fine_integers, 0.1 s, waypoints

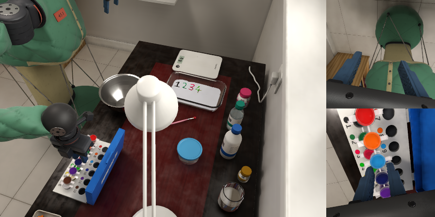R 483 -646 80, -1 0 -100, 99 -10 -1, 23. L 366 52 233, -26 16 -95, -28 -95 -8, 66. Camera 839 -979 804, -14 63 -76, 98 21 -1
48310,-64605,7987,-23259,-20998,33,2303,36560,5176,23318,-29592,4132,4231,6558

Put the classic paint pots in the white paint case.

47992,-65429,6891,-23297,-21008,54,28,36522,5198,23334,-29598,4139,4226,6558
